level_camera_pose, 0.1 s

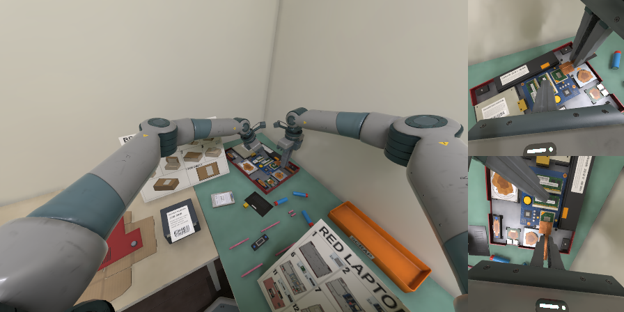R 256 552 576, 0 100 1, 79 -1 61, 9. L 172 560 644, 56 81 15, 29 -2 -96, 0. Base. Head 8 41. Camera 620, 0 65 76, 100 0 0
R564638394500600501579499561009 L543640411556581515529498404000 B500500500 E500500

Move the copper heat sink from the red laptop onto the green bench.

R568636387501600500579499561000 L534639407537592510541494409040
